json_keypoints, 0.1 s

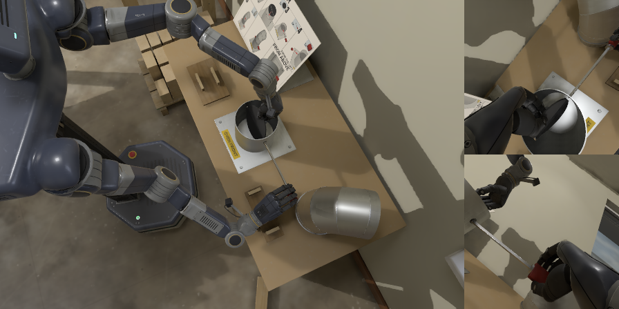R 629 -287 893, 87 33 -36, 30 23 93, 31, tips 15 22 124, 22 68 126, 4 67 125, -12 64 121, -28 64 109. L 587 -19 944, -47 -3 -88, -88 5 47, 0, tips 15 -44 123, 21 -60 123, 4 -56 125, -12 -54 121, -27 -57 109. Base. Camera 426 -457 1967, 3 30 -95, 98 -18 -2
{"right": {"points": [524.8, -327.0, 936.8, 621.5, -292.9, 869.6, 636.8, -281.2, 916.7], "thumb": [15.3, 21.7, 124.5], "index": [21.5, 68.5, 125.5], "middle": [4.0, 66.8, 124.9], "ring": [-12.4, 63.8, 121.5], "little": [-27.7, 63.8, 109.2]}, "left": {"points": [643.0, -15.2, 1050.1, 577.9, -18.2, 948.8, 595.5, -19.3, 939.5], "thumb": [14.7, -43.6, 123.4], "index": [20.7, -60.4, 123.3], "middle": [4.3, -55.9, 125.3], "ring": [-12.4, -54.1, 120.7], "little": [-27.1, -57.2, 109.3]}, "base": [0.0, 0.0, 0.000]}

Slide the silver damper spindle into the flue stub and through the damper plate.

{"right": {"points": [521.9, -327.9, 930.4, 623.9, -291.1, 875.9, 632.9, -283.4, 909.8], "thumb": [16.5, 46.0, 118.1], "index": [20.9, 55.1, 121.7], "middle": [4.1, 62.1, 123.1], "ring": [-12.5, 59.1, 120.3], "little": [-27.6, 63.8, 109.2]}, "left": {"points": [642.9, -14.3, 1051.0, 577.7, -18.4, 949.8, 595.3, -19.3, 940.5], "thumb": [12.6, -58.6, 116.5], "index": [20.6, -55.8, 122.0], "middle": [4.8, -44.9, 119.5], "little": [-27.1, -57.1, 109.3]}, "base": [0.2, 0.0, 0.000]}
